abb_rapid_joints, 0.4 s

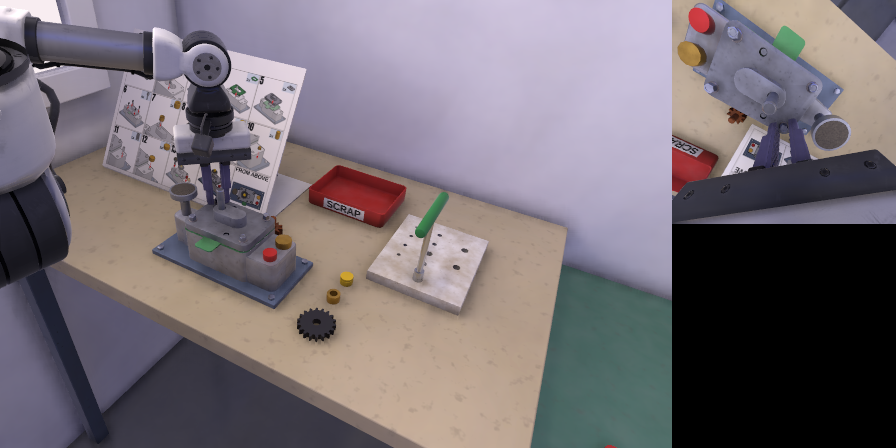R joints -79 98 94 124 86 82 89, 622 117 98, 0 0 -100, -72 69 0, 14. Torso joints 659. Base. Camera 124 -336 517, 74 34 -58, 46 -88 7
MoveAbsJ [-79.0,97.8,93.8,124.2,85.7,82.4,89.3], vmax, fine, tool0;
g_MoveTo 14.4;
Set_torso [659.4];
Set_base [0.0,0.0,0.0];

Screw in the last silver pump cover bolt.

MoveAbsJ [-79.0,98.1,93.2,124.0,85.0,82.7,89.5], vmax, fine, tool0;
g_MoveTo 23.7;
